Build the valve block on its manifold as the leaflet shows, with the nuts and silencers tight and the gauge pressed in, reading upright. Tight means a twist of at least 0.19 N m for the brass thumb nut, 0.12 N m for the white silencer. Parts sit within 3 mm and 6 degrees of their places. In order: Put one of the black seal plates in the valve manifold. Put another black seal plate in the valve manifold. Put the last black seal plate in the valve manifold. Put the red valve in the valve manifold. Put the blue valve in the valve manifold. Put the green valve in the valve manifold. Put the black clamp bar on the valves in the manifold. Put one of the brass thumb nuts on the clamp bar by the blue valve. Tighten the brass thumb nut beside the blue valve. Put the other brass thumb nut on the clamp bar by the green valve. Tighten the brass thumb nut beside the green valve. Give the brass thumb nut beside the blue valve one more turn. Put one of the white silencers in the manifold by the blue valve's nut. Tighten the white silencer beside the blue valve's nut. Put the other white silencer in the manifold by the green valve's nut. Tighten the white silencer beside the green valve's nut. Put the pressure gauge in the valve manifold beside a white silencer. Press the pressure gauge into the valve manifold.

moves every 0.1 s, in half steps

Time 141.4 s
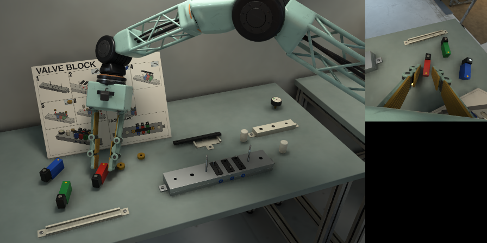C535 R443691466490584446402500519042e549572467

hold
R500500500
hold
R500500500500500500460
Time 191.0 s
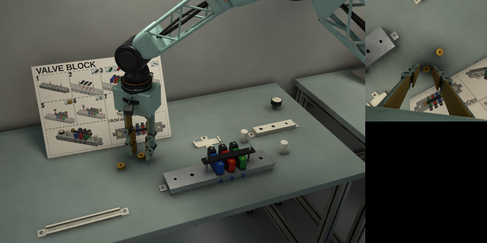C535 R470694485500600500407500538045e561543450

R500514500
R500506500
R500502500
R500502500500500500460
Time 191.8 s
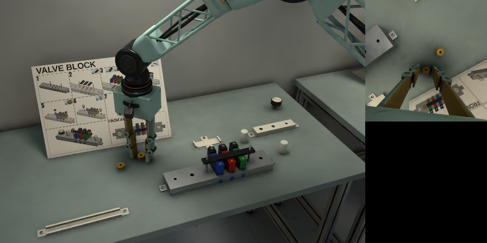C535 R470697485500600500407500538038e560544450

R500500500500500500462
hold
hold
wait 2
R500494500
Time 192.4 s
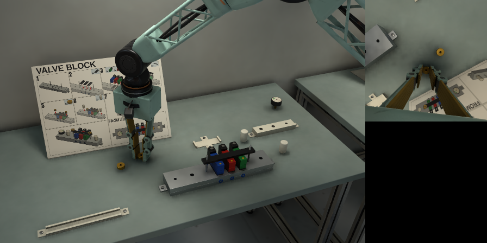C535 R470697485500600500407500538024e560544450

R501486499
R511470494501498504500
R521460490504494510500
R535454484507488518500
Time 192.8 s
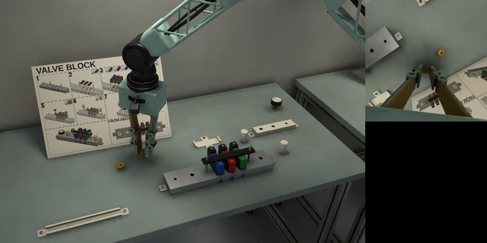C535 R473690483494600502406493535024e565537449

R547460479510482521500
R556464474511480523500
R559466471511480523500
R568464469513478518500
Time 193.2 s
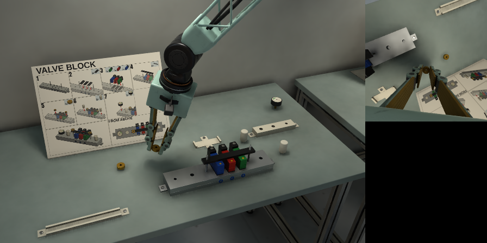C535 R485682478474596510406473518024e582518442

R576460466513474513500
R582456463510472501500
R583458461504474487500
R579462463498476476500
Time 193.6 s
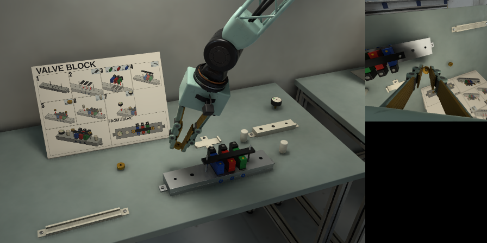C535 R504673469470595511405470497024e599504435

R569466467494476469500
R561472473491478466500
R554478474490482468500
R547488479491484472500
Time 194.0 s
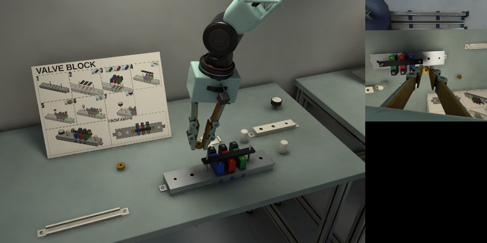C535 R517667463489599503402490482024e605500432

R537498483493486476500
R524514490494492483500
R511522494496496490500
R504518499
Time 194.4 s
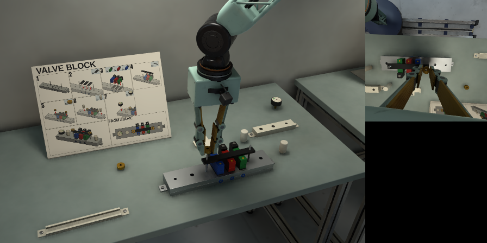C535 R522670461499600500403499477024e602502433

R500510500
hold
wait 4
R501500501
R501504501501500499500
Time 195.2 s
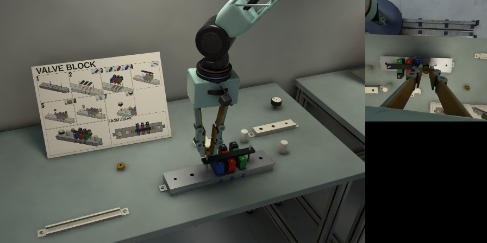C535 R522671461499600500403499477024e601503433

R500508500
R500512500
R500514500
R500516500
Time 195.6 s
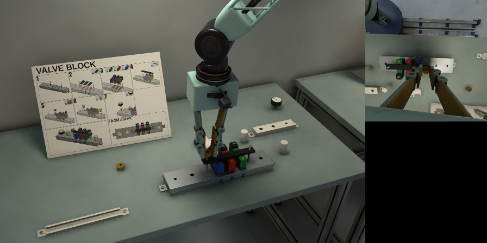C535 R522673461499600500403500477024e600504434

R500514500
R500512500
R500508500
R500506500
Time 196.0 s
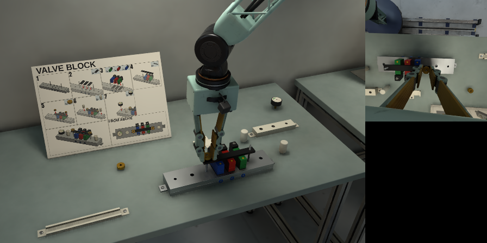C535 R522676461500600500403500477024e598505434

hold
hold
R500502500500534500500
R500502500500568500500
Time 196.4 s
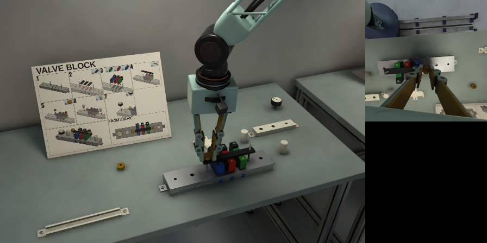C535 R522676461500600501400500495023e598505434

R500502500500578500500
R500502500500580500500
R500502500500580500500
R501502501499580501500
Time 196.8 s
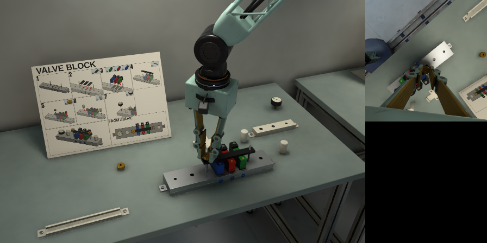C535 R522676461500600501415499553023e598505434

R501502501499580501500
R501502501500580500500
R500502500501578499500
R501502501500578500500
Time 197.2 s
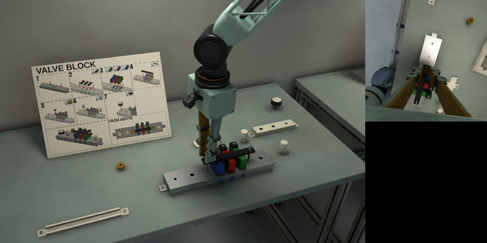C535 R522676461500600501461499592023e597505434

R501502501500580500500
R501502501500580500500
R503502500500564500500
R503502500500532500500
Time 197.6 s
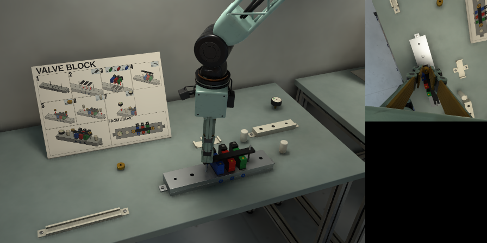C535 R522676461500600500510500600023e598505434

hold
hold
R501502501500500500510
hold
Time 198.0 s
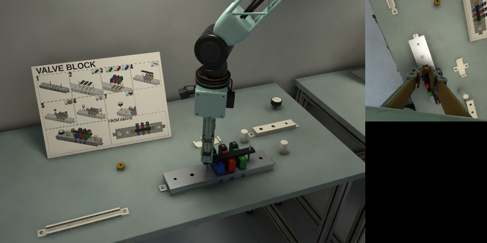C535 R522676461499600500514500599023e598505434

hold
hold
R500500500500496500500
R500500500500468500500
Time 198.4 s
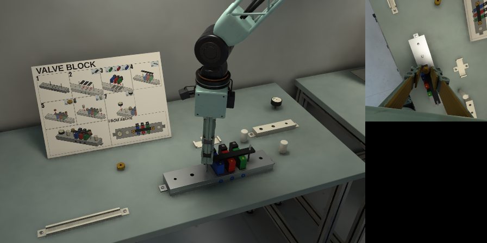C535 R522677461500600500510500600033e598505434

R500500500500436500500
R500500500500420500500
R500500500500418500500
R500498500500420500500
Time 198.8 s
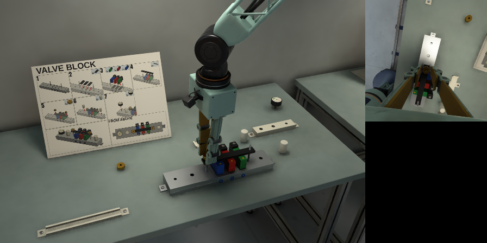C535 R522677461500600500452500588033e598505434

R500498500500420500500
R500500500500420500500
R500502500501420499500
R500500500501420499500
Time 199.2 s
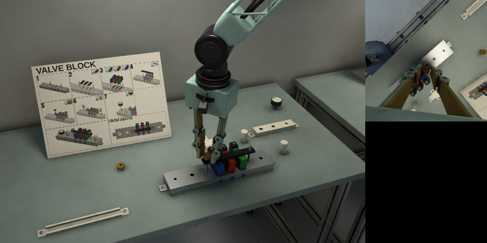C535 R522677461500600500410500543033e598505434

R499500499500420500500
R500500500500420500500
R500500500500420500500
R500498500500418500500
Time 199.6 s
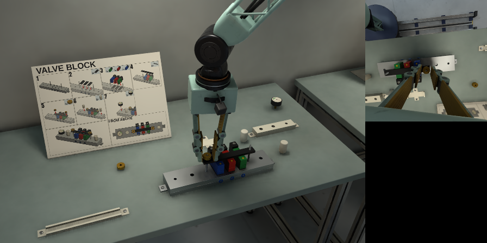C535 R522676461500600500402500483033e598505434

R500500500500418500500
R500500500500420500500
R500500500500420500500
R500500500500420500500
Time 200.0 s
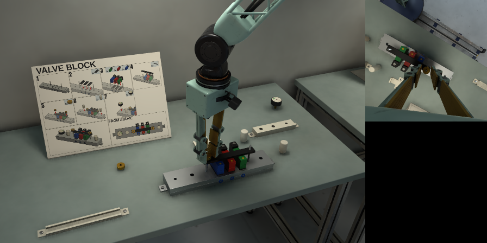C535 R522676461499600500430500428033e598505434

R500500500500420500500
R500500500500420500500
R500500500500420500500
R500500500500420500500
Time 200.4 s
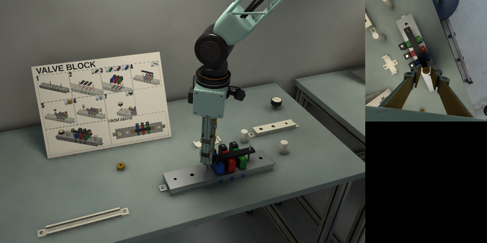C535 R522676461499600499485499401033e598505435

R500500500500420500500
R500500500501420499500
R500500500501420499500
R500500500500418500500
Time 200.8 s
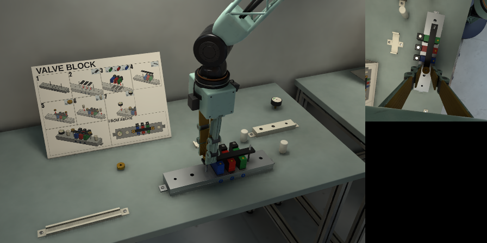C535 R522676461500600500545500411033e597505434

R501498501500418500500
R500500500500420500500
R500500500500420500500
R500500500500420500500
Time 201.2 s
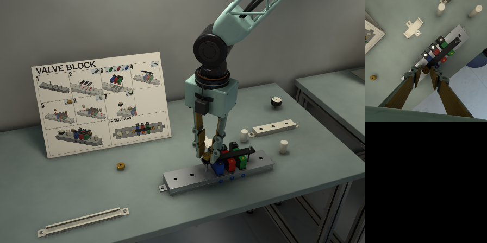C535 R522676461500600500589500455033e597505435

R500500500500420500500
R500500500500420500500
R500500500500420500500
R500500500500420500500
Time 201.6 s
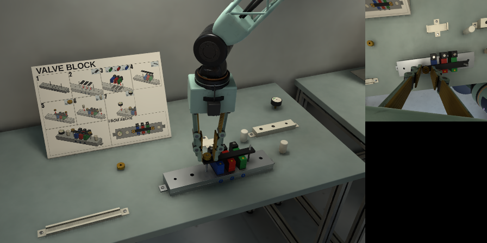C535 R522676461500600500600500507033e597505434

R500500500500420500500
R500500500500436500500
R500498500500468500500
R500500500
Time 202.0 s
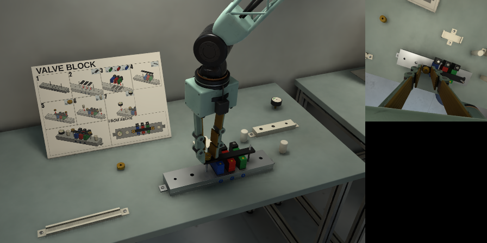C535 R522676461500600500586500551033e598505434

hold
R500500500500502500467
hold
R500500500500500500500
hold
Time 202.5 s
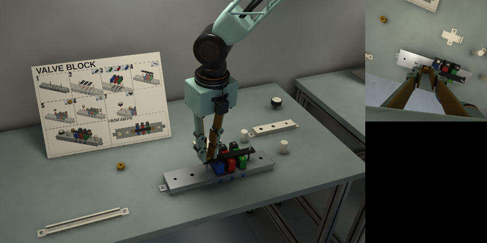C535 R522676461500600500587500550024e597505434

hold
hold
R501500501500516500500
R501500501500548500500
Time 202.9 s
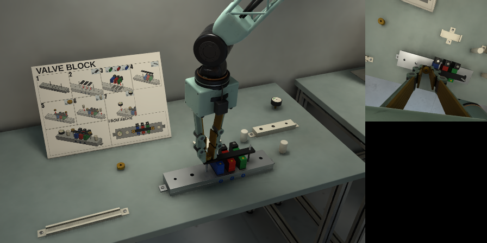C535 R522676461500600500591500541023e598505434

R501500499500572500500
R501500499500580500500
R503500500500582500500
R501500501500582500500
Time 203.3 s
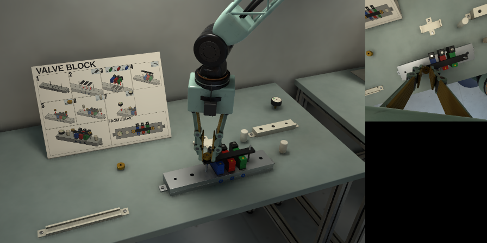C535 R522676461500600500598500482023e598505434

R501500501500582500500
R500500500500582500500
R501500499500580500500
R500500500500580500500
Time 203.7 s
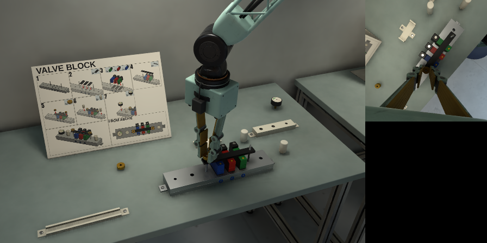C535 R522676461500600500569500428023e598505434

R501500501500582500500
R501500501500582500500
R500500500500580500500
R500500500500580500500
